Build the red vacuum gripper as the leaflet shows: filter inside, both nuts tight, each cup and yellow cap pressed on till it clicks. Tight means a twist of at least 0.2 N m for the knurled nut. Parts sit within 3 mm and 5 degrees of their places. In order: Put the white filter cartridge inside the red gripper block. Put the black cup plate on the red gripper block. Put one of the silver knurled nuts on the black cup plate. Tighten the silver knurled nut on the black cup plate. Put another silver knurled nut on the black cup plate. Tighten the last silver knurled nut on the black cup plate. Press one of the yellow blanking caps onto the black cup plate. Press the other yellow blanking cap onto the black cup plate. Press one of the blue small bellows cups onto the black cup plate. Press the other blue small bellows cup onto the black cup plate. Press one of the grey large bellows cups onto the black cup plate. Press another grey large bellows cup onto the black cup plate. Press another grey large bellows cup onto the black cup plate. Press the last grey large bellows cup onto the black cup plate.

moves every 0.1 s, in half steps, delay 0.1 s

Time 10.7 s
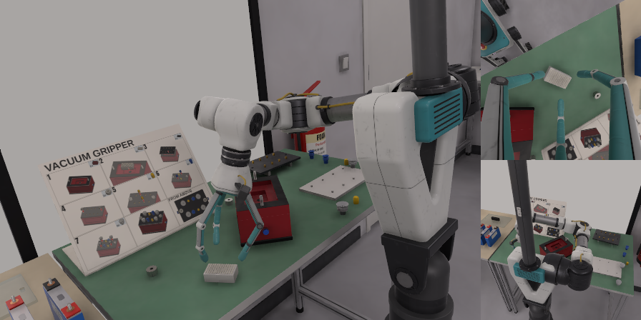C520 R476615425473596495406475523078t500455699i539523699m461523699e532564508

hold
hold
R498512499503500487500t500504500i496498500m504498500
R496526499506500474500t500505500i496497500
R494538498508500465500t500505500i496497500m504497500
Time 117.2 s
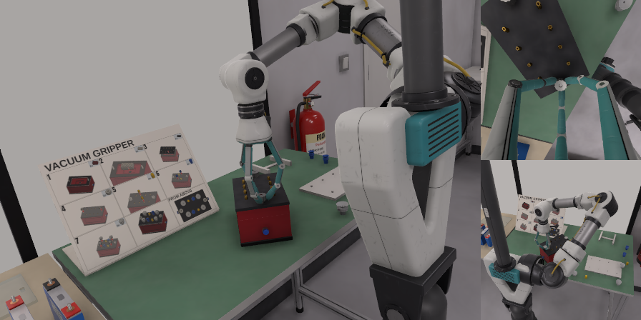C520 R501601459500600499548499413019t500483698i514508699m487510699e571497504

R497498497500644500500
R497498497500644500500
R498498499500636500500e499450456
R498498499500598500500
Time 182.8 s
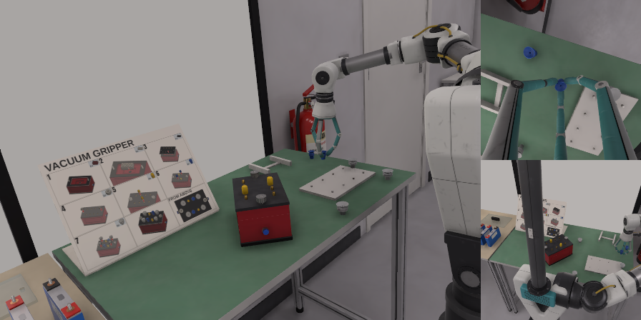C520 R562620578493599513549515414016t500486699i513507699m488507699e650530538

R455466397523476516500
R448462389514470508500
R440458380506468502500e471472497
R438458376503466497500e456466498
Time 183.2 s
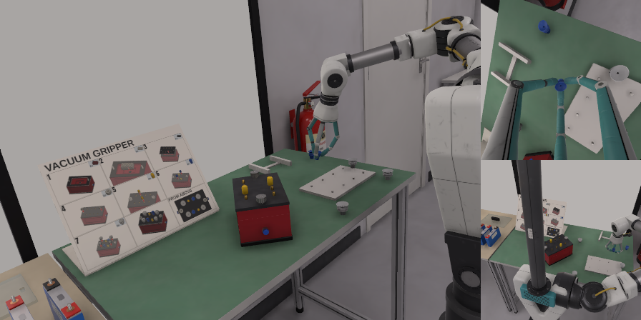C520 R554614564481594527557533425016t500486699i513507699m488507699e654526537

R439458374500464497500e447466496
R439458374498464496500
R439456374498464496500
R438456376500466497500
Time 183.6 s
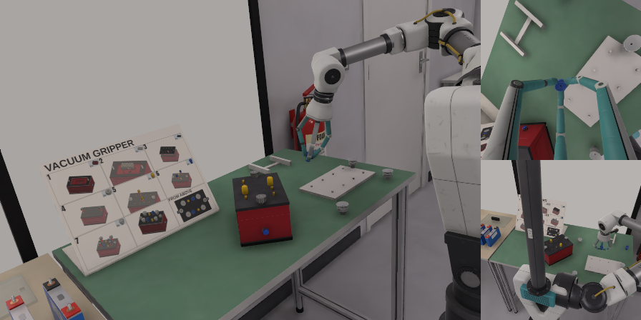C520 R542607541477595523573532440016t500486699i513507699m488507699e643518536

R438456376500466497500
R441458376501464498500e433468487
R439458374500464500500e431466483
R438458376500464500500
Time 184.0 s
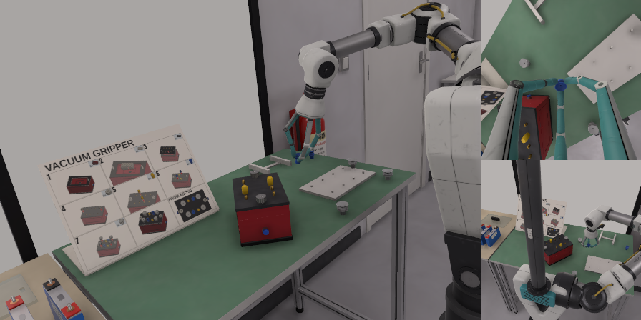C520 R532600521475595519584531455016t500486699i513507699m488507699e630512534

R438458376498464499500
R437458377498464496500
R439460384494468488500
R441464394490472477500
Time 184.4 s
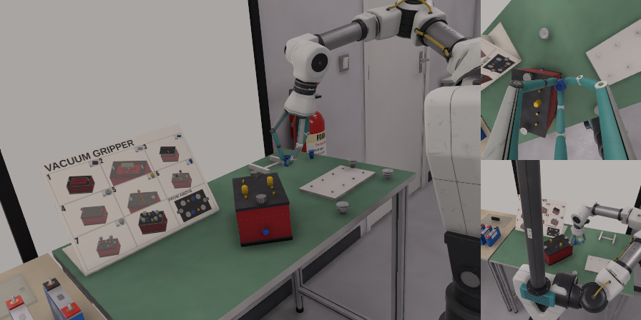C520 R521593501473595513592530473016t500486699i513507699m488507699e616508530

R444472404486476466500
R446480408486480460500t500508497i486493495m514494495e375502448
R451494417488486464500
R461512430490492474500
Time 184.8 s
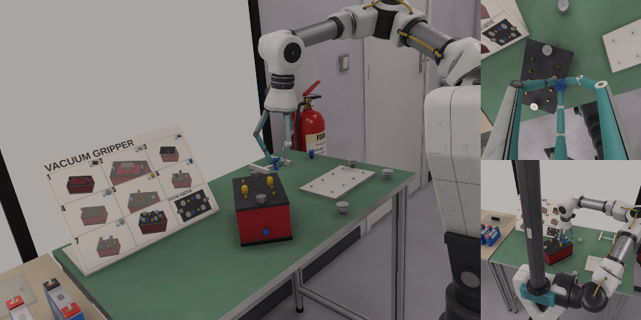C520 R512589485490599503598510485015t500486698i512507699m488507699e595507522

R475528452494496485500
R487534474
R496528489
R501516496
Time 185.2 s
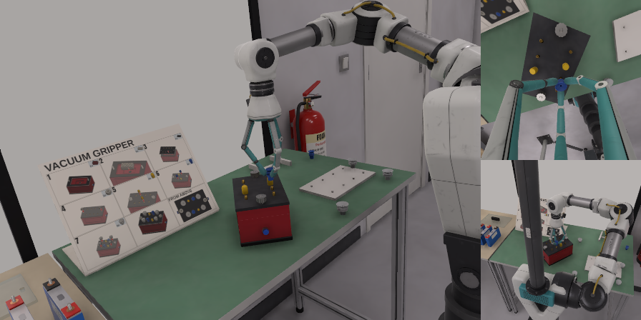C520 R508594477500600500599500487015t500486698i512508699m488507699e587510519

hold
hold
hold
R500504497
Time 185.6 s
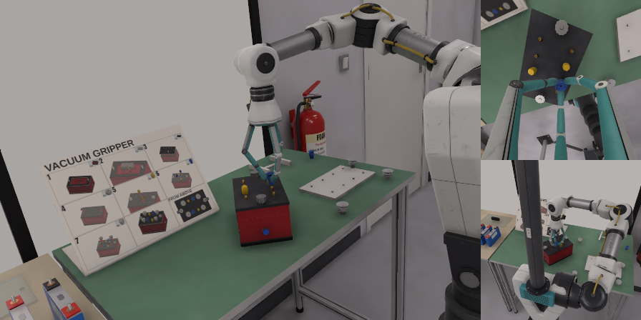C520 R509595477499600500599501487015t500486698i512508699m488507699e587511519

R501508498
R501510498501500498500
R500510497
R500508497
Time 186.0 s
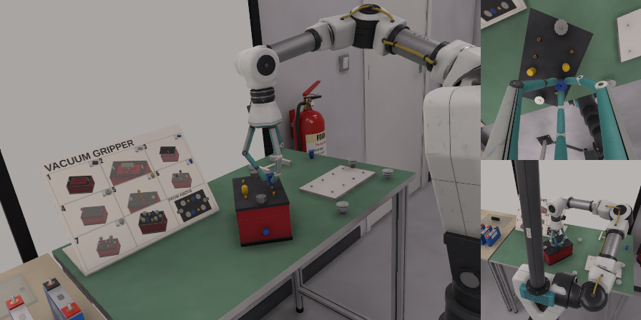C520 R509597477500600500599500487015t500486698i512508699m488507699e586512519

R500508497
R500510497
R500512497
hold
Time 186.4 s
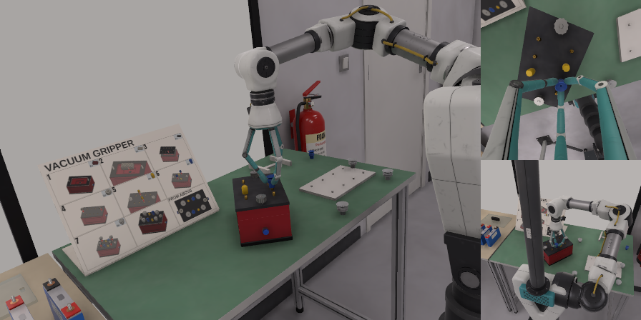C520 R509598477500600500599500487016t500486698i513508699m488507699e586512519

hold
hold
R500504497t500510497i483491493m518491493
R500510497t500518494i474486488m527486488
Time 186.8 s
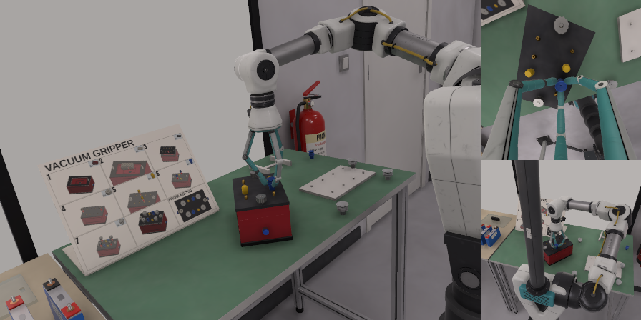C520 R509599477500600500599500487017t500485698i513508699m487508699e586513519

R500514497t500520493i471484486m529485486
R501516498m529484486
R501518498
hold
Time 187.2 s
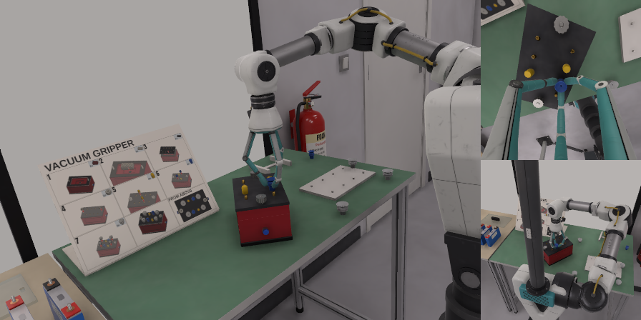C520 R509600477500600500599500487016t500486698i512507698m488508699e586513519

R498510499
R498504499
R498498499t500521492i473484487m528483487
R500492497
hold
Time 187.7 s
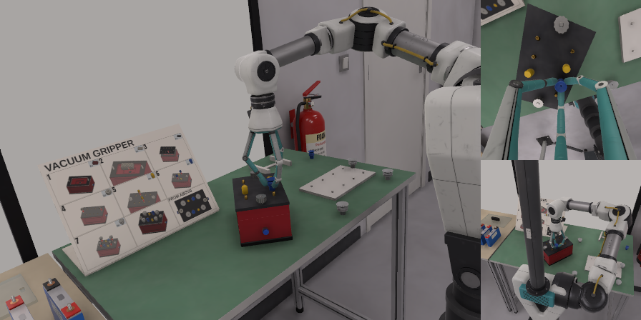C520 R509600477500600500599500487016t500486698i512507699m488508699e586513519

hold
R500494497
hold
hold
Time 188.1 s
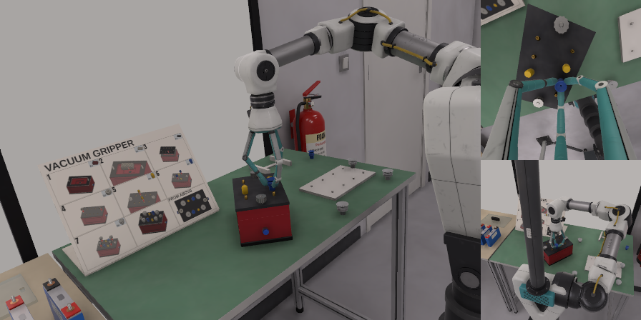C520 R509599477500600500599500487016t500486698i512507699m487508699e586513519

R500492497t500511496i486492494m515491494
R500488497t500499500i500500501m501500500
R500478497i501500500m499500500
R501466498502500501500t500499500i501500500m499500500
R505450507502500507500t500499500i501500499m499500499
